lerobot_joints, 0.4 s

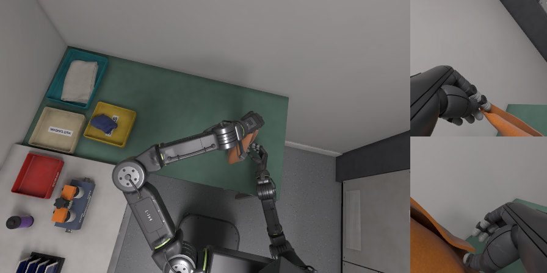R joints 8 7 -29 112 -16 -36 109, 555 -6 197, 58 80 -17, 81 -59 0, 26, tips 12 20 104, 18 59 106, 3 59 106, -11 59 103, -23 61 92. L joints 113 46 -94 107 84 -41 28, 558 53 437, 30 -28 -91, -66 63 -41, 0, tips 11 -51 99, 20 -39 105, 3 -35 103, -11 -38 102, -23 -40 91. Torso joints 760. Base. Camera 217 255 1213, 32 -4 -95, 21 -97 11
{"right_j1.pos": 7.6, "right_j2.pos": 7.4, "right_j3.pos": -28.6, "right_j4.pos": 112.1, "right_j5.pos": -16.3, "right_j6.pos": -36.1, "right_j7.pos": 108.8, "right_grip.pos": 33, "right_thumb_x.pos": 12.2, "right_thumb_y.pos": 20.0, "right_thumb_z.pos": 104.5, "right_index_x.pos": 17.6, "right_index_y.pos": 58.9, "right_index_z.pos": 105.8, "right_middle_x.pos": 3.3, "right_middle_y.pos": 59.0, "right_middle_z.pos": 105.8, "right_ring_x.pos": -10.6, "right_ring_y.pos": 59.2, "right_ring_z.pos": 102.6, "right_little_x.pos": -23.1, "right_little_y.pos": 60.7, "right_little_z.pos": 91.9, "left_j1.pos": 113.2, "left_j2.pos": 45.9, "left_j3.pos": -93.5, "left_j4.pos": 106.6, "left_j5.pos": 84.4, "left_j6.pos": -40.7, "left_j7.pos": 28.0, "left_grip.pos": 0, "left_thumb_x.pos": 11.2, "left_thumb_y.pos": -51.0, "left_thumb_z.pos": 99.4, "left_index_x.pos": 19.8, "left_index_y.pos": -39.1, "left_index_z.pos": 104.6, "left_middle_x.pos": 3.3, "left_middle_y.pos": -34.6, "left_middle_z.pos": 103.1, "left_ring_x.pos": -10.7, "left_ring_y.pos": -38.0, "left_ring_z.pos": 102.3, "left_little_x.pos": -23.2, "left_little_y.pos": -39.8, "left_little_z.pos": 91.3, "t1.pos": 759.8, "forward.pos": 0.0, "left.pos": 0.0, "turn_left.pos": 0.0}

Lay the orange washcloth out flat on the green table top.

{"right_j1.pos": 4.6, "right_j2.pos": -1.7, "right_j3.pos": -27.7, "right_j4.pos": 108.9, "right_j5.pos": -34.0, "right_j6.pos": -35.4, "right_j7.pos": 116.8, "right_grip.pos": 33, "right_thumb_x.pos": 12.3, "right_thumb_y.pos": 19.8, "right_thumb_z.pos": 104.5, "right_index_x.pos": 17.6, "right_index_y.pos": 58.9, "right_index_z.pos": 105.8, "right_middle_x.pos": 3.3, "right_middle_y.pos": 59.0, "right_middle_z.pos": 105.8, "right_ring_x.pos": -10.6, "right_ring_y.pos": 59.2, "right_ring_z.pos": 102.6, "right_little_x.pos": -23.0, "right_little_y.pos": 61.2, "right_little_z.pos": 91.9, "left_j1.pos": 113.2, "left_j2.pos": 45.9, "left_j3.pos": -93.5, "left_j4.pos": 106.6, "left_j5.pos": 84.4, "left_j6.pos": -40.7, "left_j7.pos": 28.0, "left_grip.pos": 0, "left_thumb_x.pos": 15.6, "left_thumb_y.pos": -58.8, "left_thumb_z.pos": 94.8, "left_index_x.pos": 16.8, "left_index_y.pos": -30.4, "left_index_z.pos": 100.4, "left_middle_x.pos": 3.8, "left_middle_y.pos": -32.3, "left_middle_z.pos": 101.8, "left_ring_x.pos": -10.7, "left_ring_y.pos": -38.0, "left_ring_z.pos": 102.3, "left_little_x.pos": -23.4, "left_little_y.pos": -40.1, "left_little_z.pos": 91.3, "t1.pos": 759.7, "forward.pos": 0.0, "left.pos": 0.0, "turn_left.pos": 0.0}
